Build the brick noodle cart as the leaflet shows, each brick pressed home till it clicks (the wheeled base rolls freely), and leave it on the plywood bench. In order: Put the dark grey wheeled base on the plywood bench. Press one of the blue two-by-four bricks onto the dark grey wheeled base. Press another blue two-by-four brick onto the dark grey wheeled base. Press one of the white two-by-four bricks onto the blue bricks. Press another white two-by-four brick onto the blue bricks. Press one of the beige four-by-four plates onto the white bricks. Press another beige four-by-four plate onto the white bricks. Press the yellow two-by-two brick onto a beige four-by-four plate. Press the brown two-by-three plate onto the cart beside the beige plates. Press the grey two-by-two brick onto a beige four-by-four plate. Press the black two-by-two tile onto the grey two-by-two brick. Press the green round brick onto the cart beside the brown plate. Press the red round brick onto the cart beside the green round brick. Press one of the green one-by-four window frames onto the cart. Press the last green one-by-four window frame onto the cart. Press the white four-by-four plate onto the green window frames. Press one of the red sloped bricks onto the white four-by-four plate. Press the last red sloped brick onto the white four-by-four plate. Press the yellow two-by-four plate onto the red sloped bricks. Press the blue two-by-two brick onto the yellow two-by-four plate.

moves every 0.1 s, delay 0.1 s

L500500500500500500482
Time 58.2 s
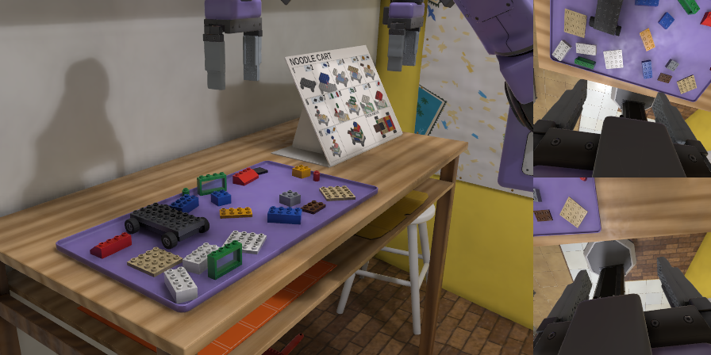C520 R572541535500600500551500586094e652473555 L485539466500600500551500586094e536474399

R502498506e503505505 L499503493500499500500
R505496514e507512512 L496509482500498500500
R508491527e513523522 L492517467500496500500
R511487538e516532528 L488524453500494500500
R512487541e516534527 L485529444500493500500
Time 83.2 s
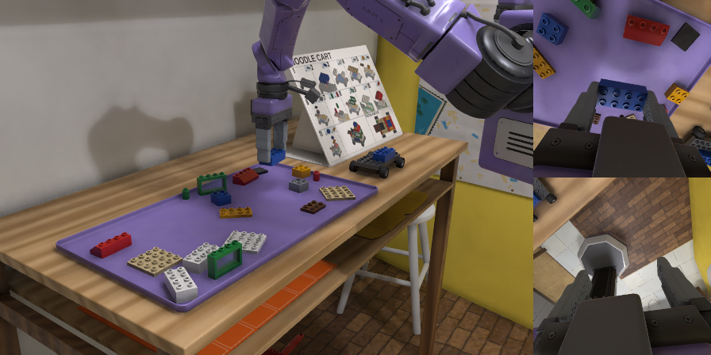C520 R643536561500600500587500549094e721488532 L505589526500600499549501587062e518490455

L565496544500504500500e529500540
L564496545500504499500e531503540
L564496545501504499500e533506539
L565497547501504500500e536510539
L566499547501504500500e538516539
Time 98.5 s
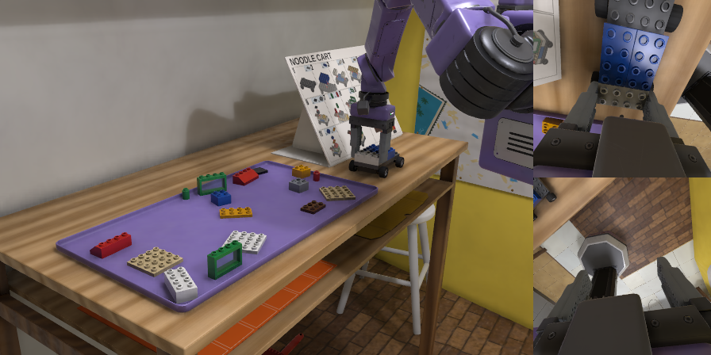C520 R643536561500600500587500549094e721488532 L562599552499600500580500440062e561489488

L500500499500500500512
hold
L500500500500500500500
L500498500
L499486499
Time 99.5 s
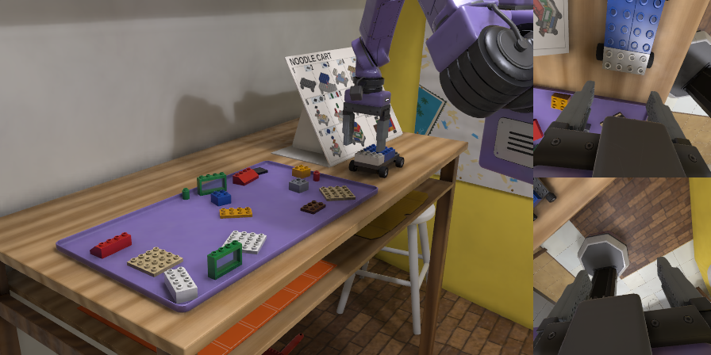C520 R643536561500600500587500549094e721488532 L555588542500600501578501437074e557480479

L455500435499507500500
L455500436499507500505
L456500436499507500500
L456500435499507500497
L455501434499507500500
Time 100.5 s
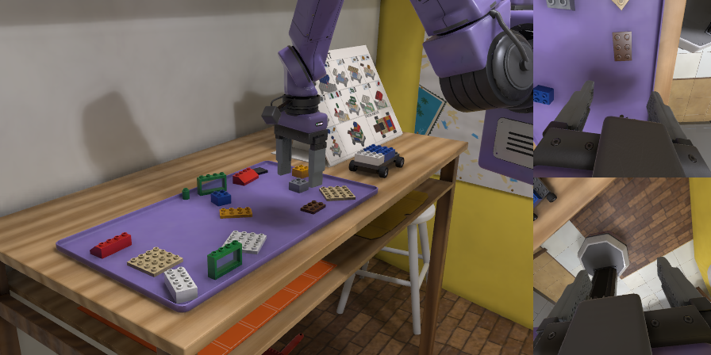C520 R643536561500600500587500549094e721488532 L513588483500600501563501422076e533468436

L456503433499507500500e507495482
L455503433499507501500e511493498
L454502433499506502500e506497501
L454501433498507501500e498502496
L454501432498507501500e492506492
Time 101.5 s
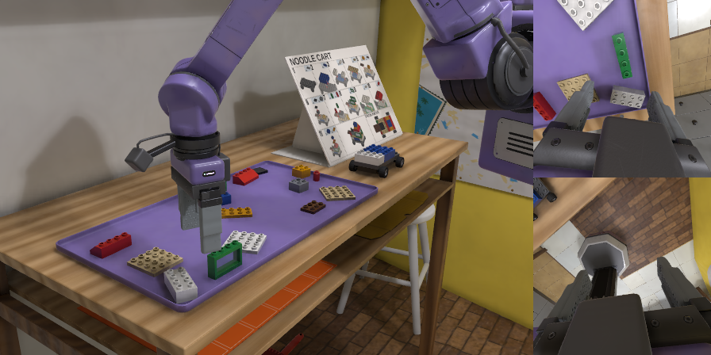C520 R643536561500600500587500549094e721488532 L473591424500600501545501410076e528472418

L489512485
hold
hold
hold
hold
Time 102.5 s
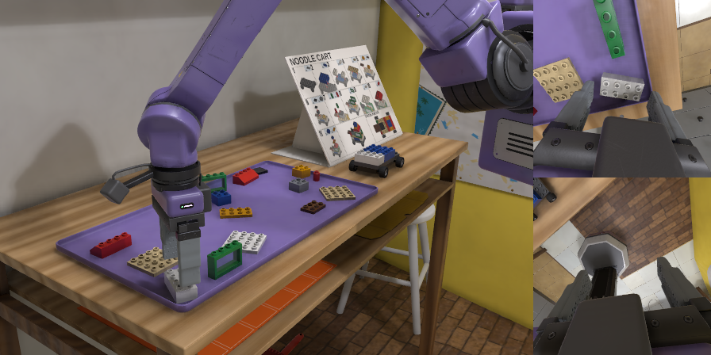C520 R643536561500600500587500549094e721488532 L468600418500600500542500409076e520479420

L500510500
L500504500
L500502500500500500460
L500500499500500500460
L500500499500500500460
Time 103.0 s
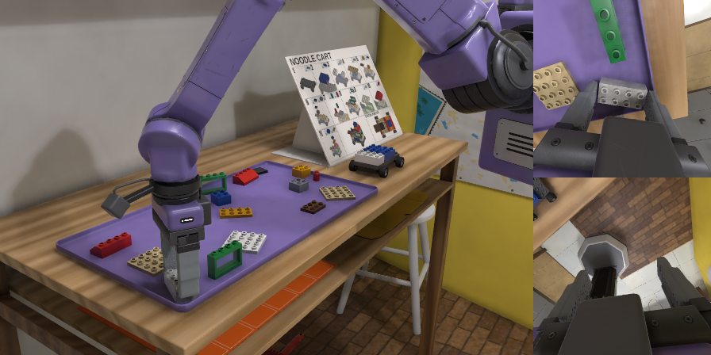C520 R643536561500600500587500549094e721488532 L468604418500600500542500409063e518482420

L500500500500500500490
L500498500500500500490
L500486500500500500490
L501472502
L507457513500499500500
L516452526500497500500e532468527
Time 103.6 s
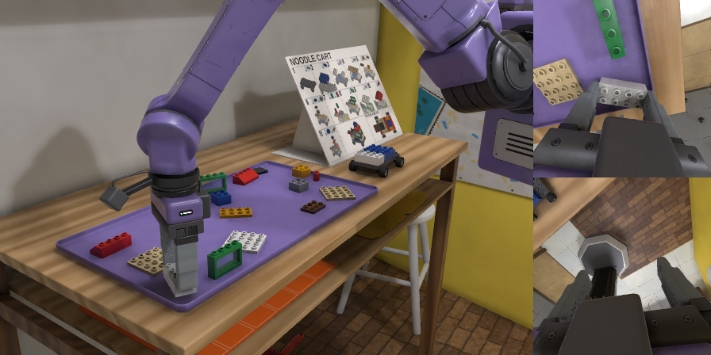C520 R643536561500600500587500549094e721488532 L467600418499600500542501409062e520479420

L527463544500496500500e533470539
L535481557500495499500
L541495563500495499500
L544499562500495499500
L545499560500495499500
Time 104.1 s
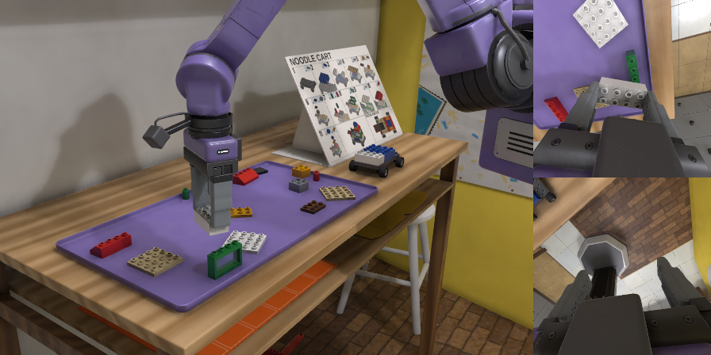C520 R643536561500600500587500549094e721488532 L478586435499600500547500412062e534467435

L546499560501494499500e531493535
L545499562501494499500
L545500563501494499500
L545500562500495499500
L546500561501495499500
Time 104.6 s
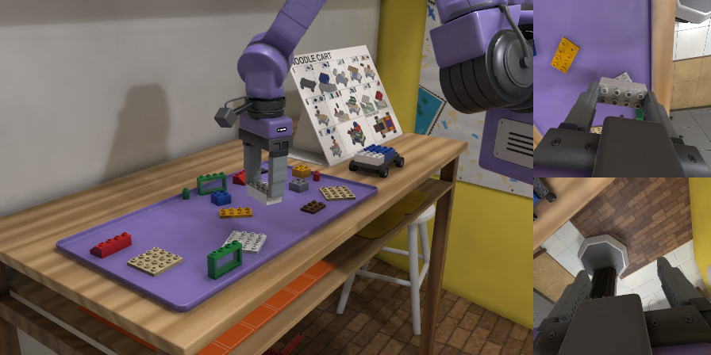C520 R643536561500600500587500549094e721488532 L500585466499600499556500417062e550463451

L546499562501494499500
L545499564501494499500
L545500565501494499500
L545501564501495499500e522508520
L545501563501495499500e510507514
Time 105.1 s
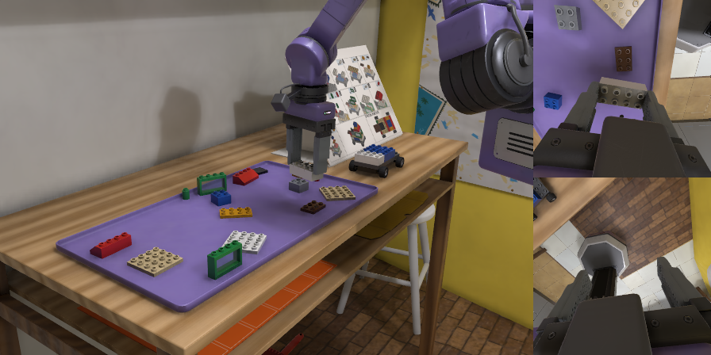C520 R643536561500600500587500549094e721488532 L521585494499600499563500422062e565465463

L544499563501494499500e499507512
L544500563501494499500e494510513
L545500563501494499500e492513517
L545501563501495499500e490517520
L545500563501494500500e490520523
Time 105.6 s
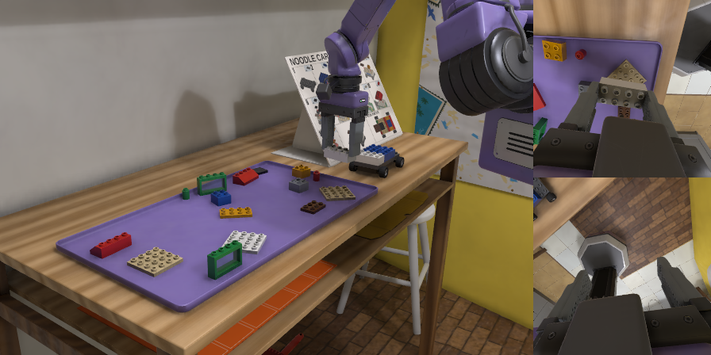C520 R643536561500600500587500549094e721488532 L542585523499600499570500428062e567470470

L545500563501494500500e492525527
L545499563501494500500e492530529
L544498564501495499500e491536531
L543499564501494499500e491543533
L542505562501494499500e494553535
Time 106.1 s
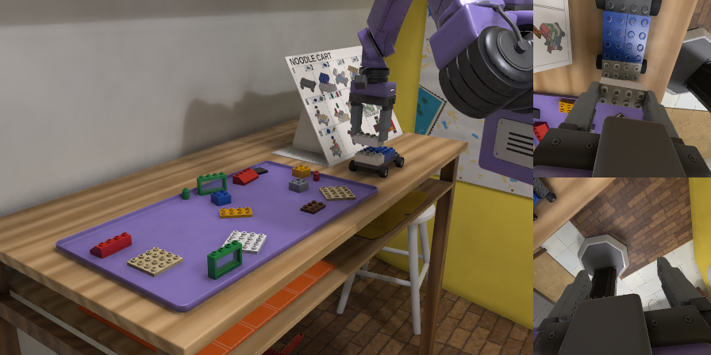C520 R643536561500600500587500549094e721488532 L562585552499600499576500435062e564482483

L539514556501495500500e500562534
L527523538502496500500e498554525
L513527520e497538514
L503519506
L500509501
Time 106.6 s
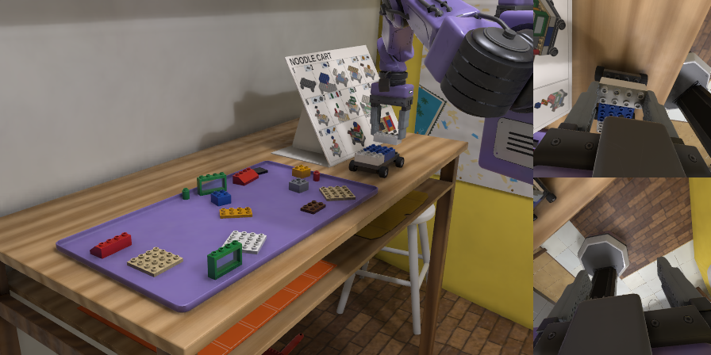C520 R643536562500600500587500549094e721488532 L578591573499600499580500440062e563505496

hold
hold
hold
L500501500
L499503498
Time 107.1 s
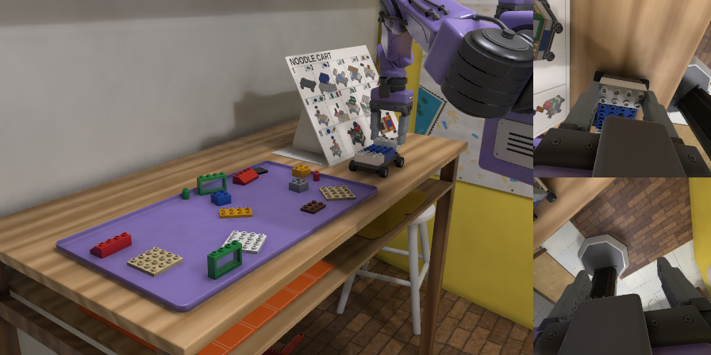C520 R643536561500600500587500549094e721488532 L578594573499600500580501440062e563507496

L498504497499501500500
L497504496
L497503496
L498503497
L499503499
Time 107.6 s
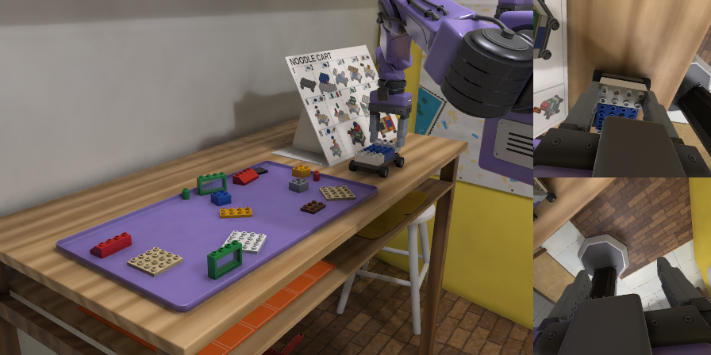C520 R643536561500600500587500549094e721488532 L577595572500600499580500440062e562507496

L500503500
L500503500
L501502499
hold
hold
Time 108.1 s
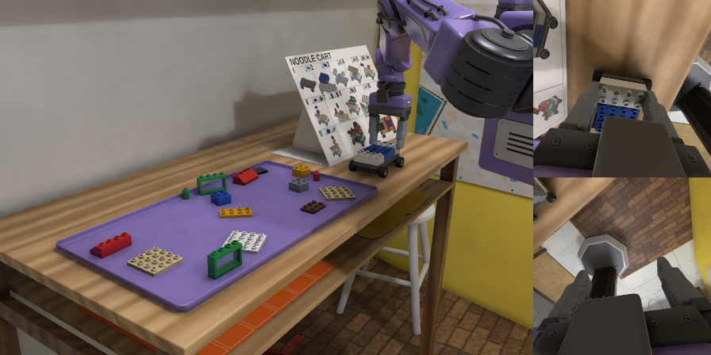C520 R643536561500600500587500549094e721488532 L577596572499600499580500440062e562507496

L500501500
L499501501
hold
L498502501
hold
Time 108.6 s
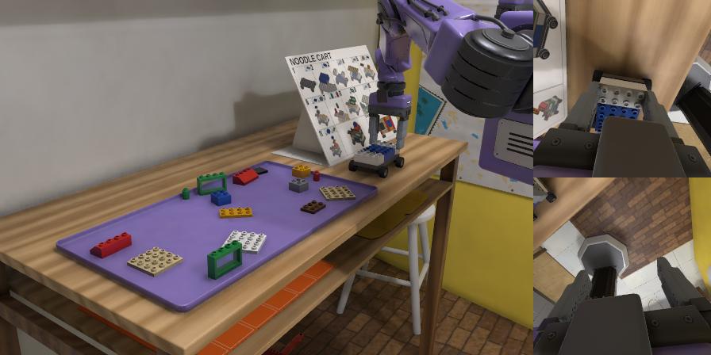C520 R643536561500600500587500549094e721488532 L577596572500600499580500440062e562508496

hold
hold
hold
L499503500
L500505500500500500500
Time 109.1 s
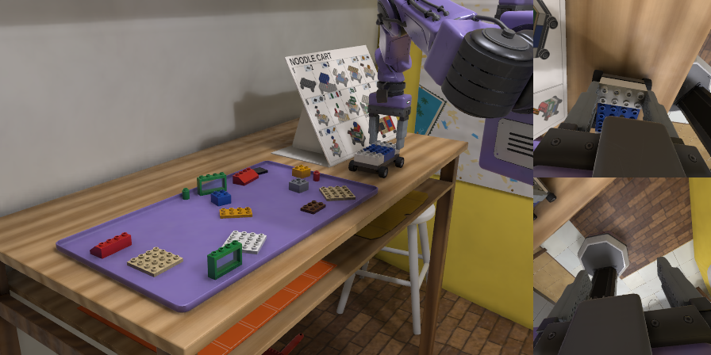C520 R643536561500600500587500549094e721488532 L577596572500600499580500440062e562508496

L500509500
L499514500499500500500
L499514499
L499514499
hold
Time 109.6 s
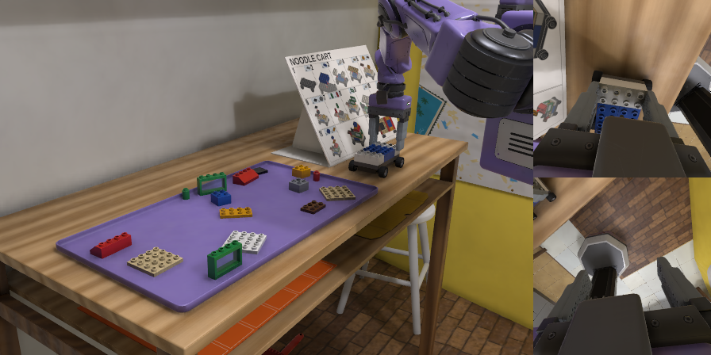C520 R643535561500600500587500549094e721488532 L577597572500600500580500440062e562509497

hold
hold
hold
hold
hold
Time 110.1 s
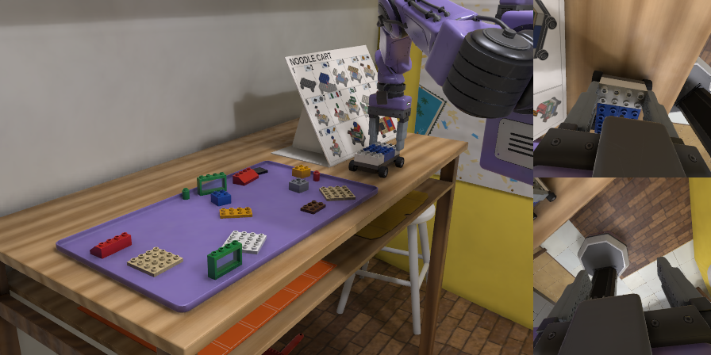C520 R643535561500600500587500549094e721488532 L577597572500600500580500440062e562509497

L499505500
L499500500500500500500
L500499500
L500499500500500500515
L500499499500500500512
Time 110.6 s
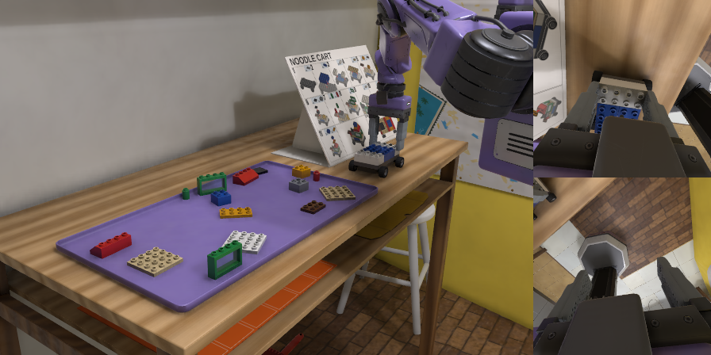C520 R643536561500600500587500549094e721488532 L577597572500600500580500440062e562508496

hold
hold
L499498500
L498487499
L495476495
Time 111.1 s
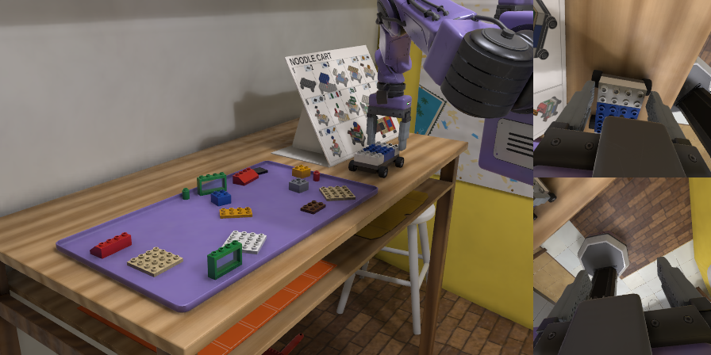C520 R643536561500600500587500549094e721488532 L577597572500600500580500440074e562508496

L480474480
L465480463
L454490451
L452498446
L451502445e463472464
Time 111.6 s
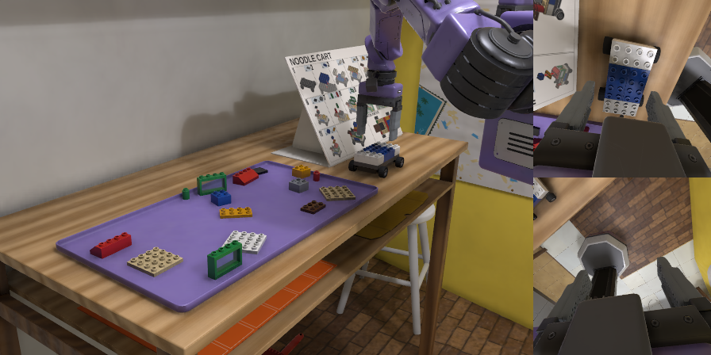C520 R643536561500600500587500549094e721488532 L566588561500600500580501440074e553493488

L451502445499500500487e464477462
L451503445e465481460
L450504443
L450503443
L450502444
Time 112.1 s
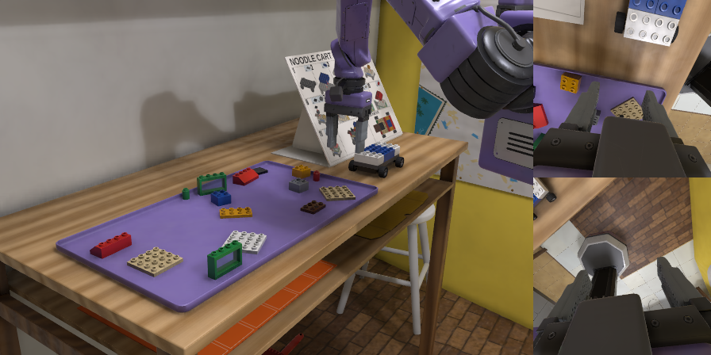C520 R643536561500600500587500549094e721488532 L543589536500600501580500440061e536482470

L451502444
L451503443
L451503443e477499450
L450503443e479503449
L450504444e482505449
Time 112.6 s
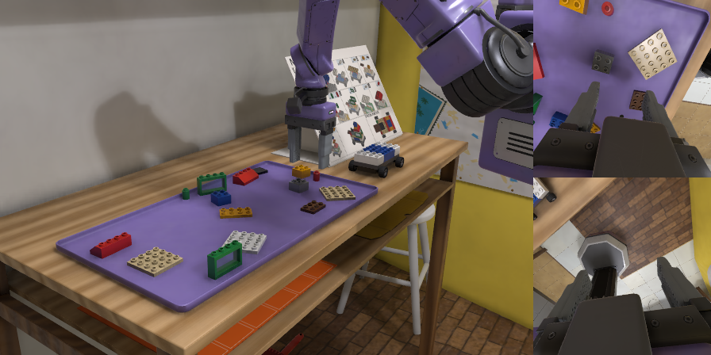C520 R643536561500600500587500549094e721488532 L520589510500600501580500440061e524478447

L450504445e485507451
L450504446e488509454
L450504447e491511457
L450505447
L450505446e500505472
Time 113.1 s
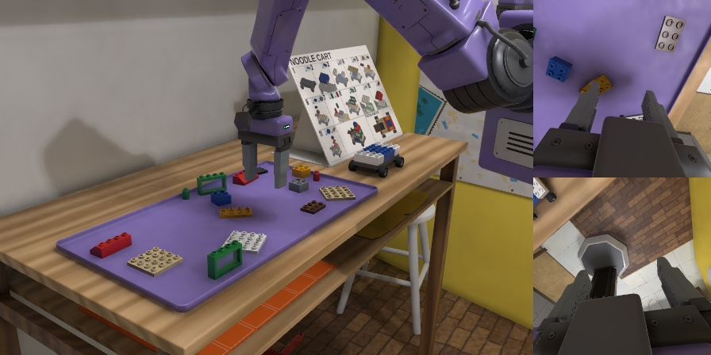C520 R643536561500600500587500549094e721488532 L497591486500600501580500440061e517482424

L450505444e504497486
L449505443e506493497
L450503442e504495503
L449502442e501499505
L449502444e496503507
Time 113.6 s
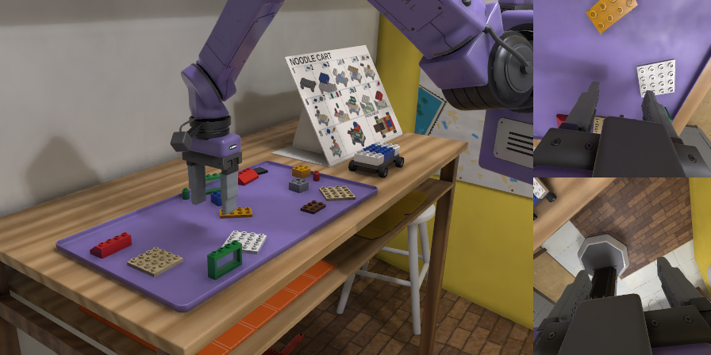C520 R643536561500600500587500549094e721488532 L474593461501600500580500440061e518482416

L452505448e491509509
L464511461e489512510
L478515476e489513510
L490512489e493508508
hold
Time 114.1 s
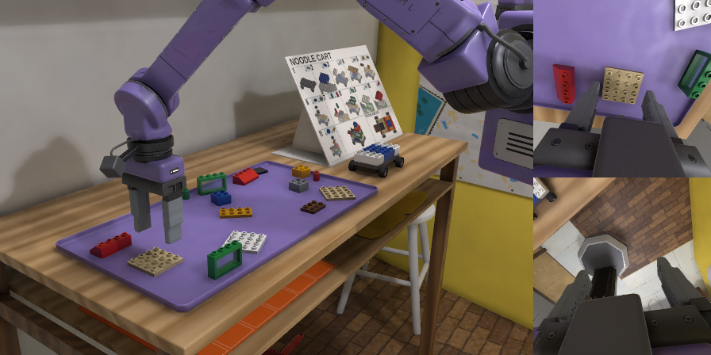C520 R643536561500600500587500549094e721488532 L455597440500600500580500440061e514486420

hold
hold
hold
L500504498
L500509496
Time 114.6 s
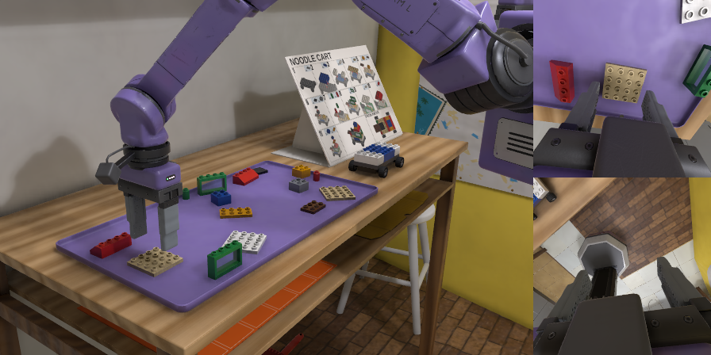C520 R643536561500600500587500549094e721488532 L454598439500600500580500440061e513487421

L500514496
L500516497
L500511499
hold
hold
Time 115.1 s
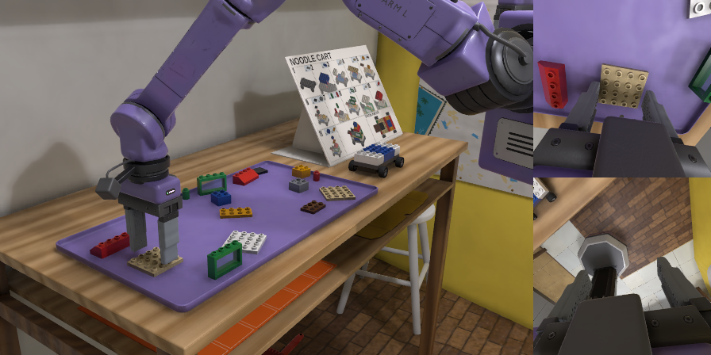C520 R643536561500600500587500549094e721488532 L454604438500600500580500440061e511490421

hold
hold
L501508501
L501514501
L501508501
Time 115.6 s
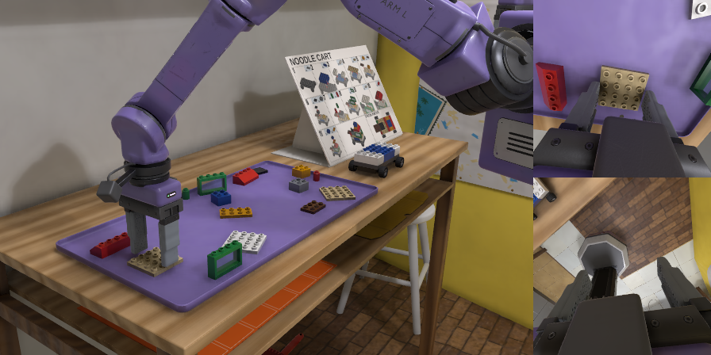C520 R643536561500600500587500549094e721488532 L454605438500600500580500440061e511491421

L500498500
hold
L499500500
hold
L501501500500500500460
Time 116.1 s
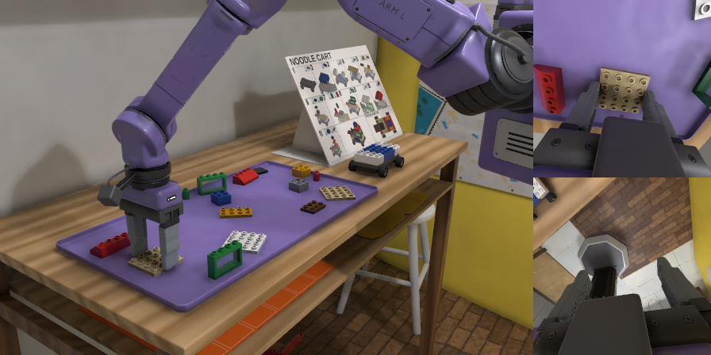C520 R643536561500600500587500549094e721488532 L454606438500600500580500440061e511491421

L501501500500500500460
L500501500500500500460
L500501500500500500490
L500501500500500500490
L500501500500500500490e500502494
Le500503488
L500498500
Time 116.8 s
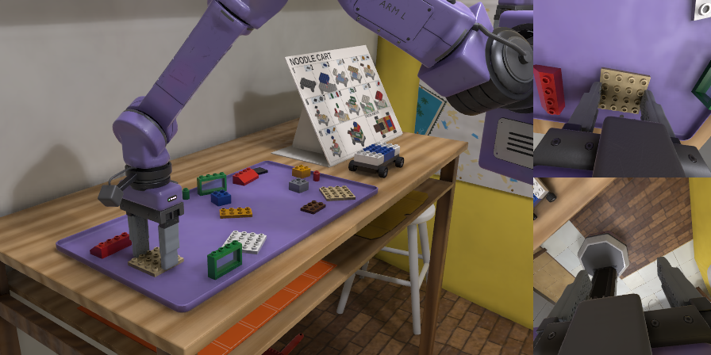C520 R643536561500600500587500549094e721488532 L454606438500600500580500440056e511492420

L500485500
L504471504500498500500e512479508
L517462519500492500500e521466519
L533463535500486500500
L544475549500482500500
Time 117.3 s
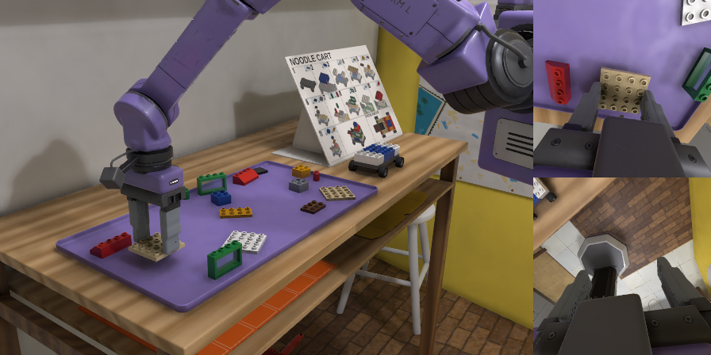C520 R642535561500600500587500549094e721488532 L456598440499600500582501443056e515485421

L549487555500480499500
L552496557500478499500
L554497558500478499500
L556497558500478499500
L557497559501478499500
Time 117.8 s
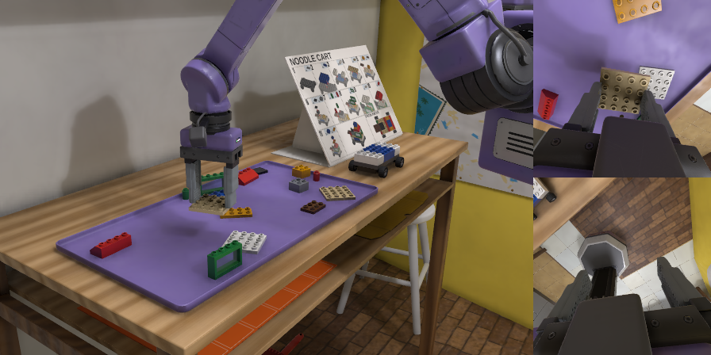C520 R643536561500600500587500549094e721488532 L476591462499600499595501468056e528472439

L556498560501478499500
L555498561501478499500
L553498559501478499500
L553498558501478499500e541502537
L554498557501478499500e540504533
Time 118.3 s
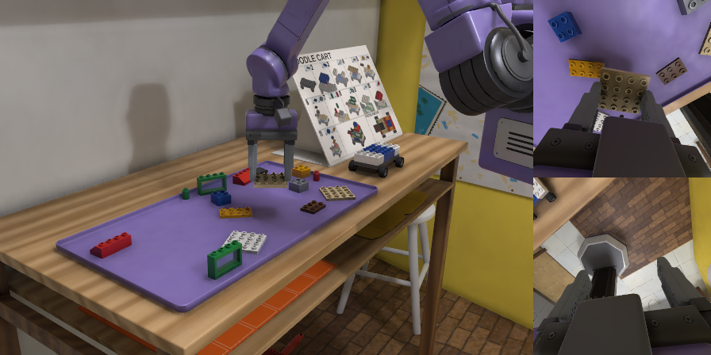C520 R643536561500600500587500549094e721488532 L503589492499600499600501507056e545469459

L555497558501478499500e540506530
L555498558500479499500e538508526
L555499557500479499500e530510522
L555499557501478499500e518510517
L554497558501478499500e509511514
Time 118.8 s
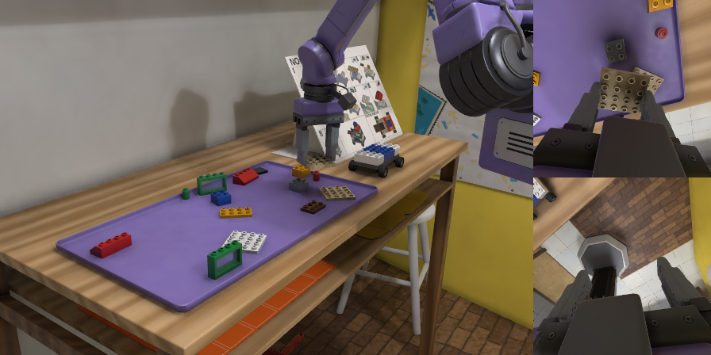C520 R643536561500600500587500549094e721488532 L528588518499600499592501540056e564472472

L555495560501478499500e505513515
L555494561501478499500e503517518
L555496560501478500500e502521521
L551500555501479500500e499525523
L537509541501485500500e496525521
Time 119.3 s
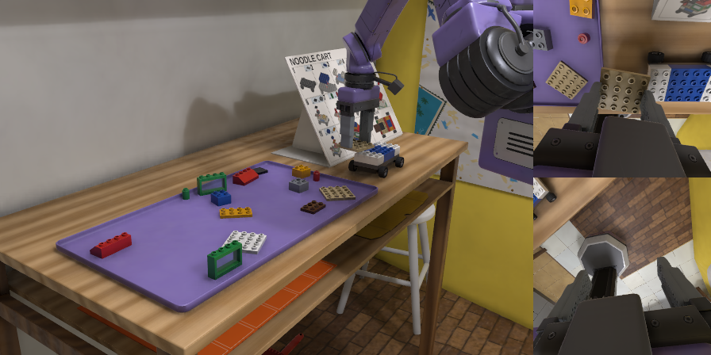C520 R643536561500600500587500549094e721488532 L551587542500600499574501567056e568479480

L522516525501491499500e495522516
L510514511501496499500e495513509
hold
hold
hold
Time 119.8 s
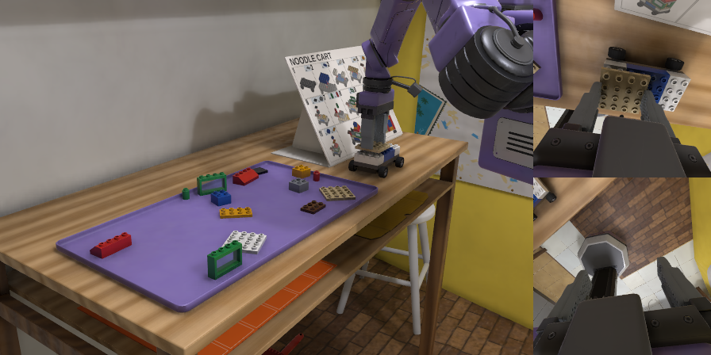C520 R643536561500600500587500549094e721488532 L564591556500600499561501580056e566487487

hold
L500501501
L499504500
L499508500500499500500
hold
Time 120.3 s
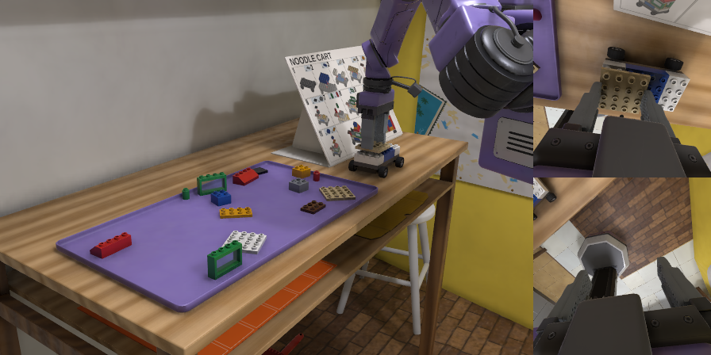C520 R643536561500600500587500549094e721488532 L564592556500600499561500580056e566487487

L500504500
L501502499
hold
hold
L500502500
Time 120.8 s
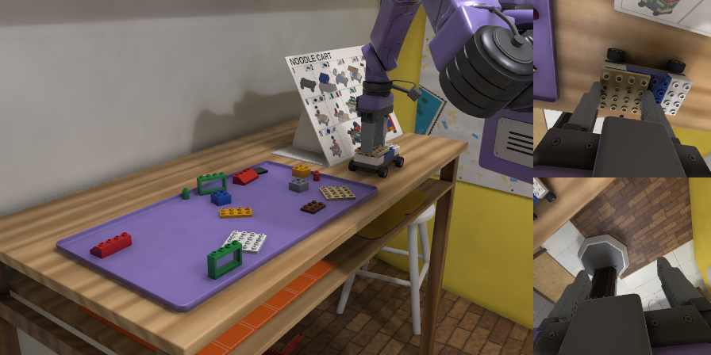C520 R643536561500600500587500549094e721488532 L564593556500600500560500580056e566488488

L499501501
hold
hold
hold
hold
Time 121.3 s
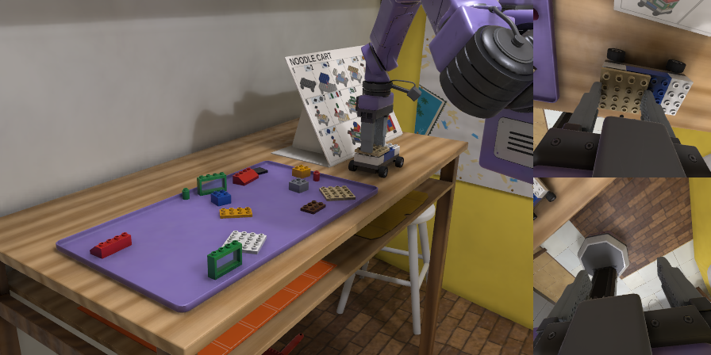C520 R643536561500600500587500549094e721488532 L564593556500600499560500580056e566488488

hold
hold
L499504500
L500506500e496504501
L500511500e493507503
